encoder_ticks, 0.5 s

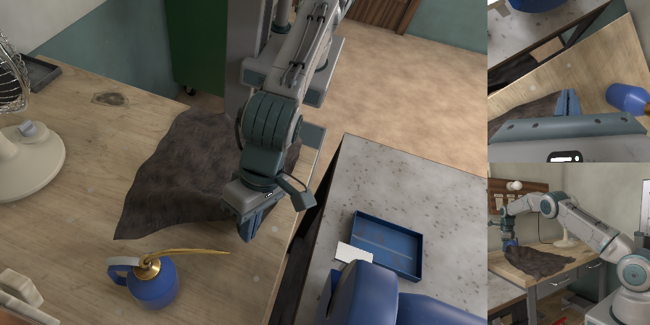R joints 81 53 -13 49 14 62 -66, 121 -739 74, 6 -30 -95, -44 -87 24, 2. Torso joints 330. Camera 162 -979 590, -16 59 -79, 93 36 8
2965,2652,1901,2608,2211,2748,1293,2,330

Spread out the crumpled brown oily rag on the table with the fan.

2951,2713,1890,2585,2217,2676,1354,0,330
